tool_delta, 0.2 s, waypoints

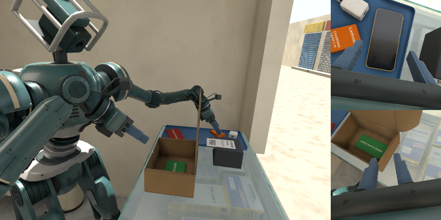R -60 236 515, 64 67 38, 51 0 -86, 30. L 267 388 955, 57 82 -6, -10 0 -99, 82. Base. Camera 466, 1 30 95, 100 -3 0

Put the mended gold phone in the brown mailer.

R500500500 L498498533499500501504 B499500500
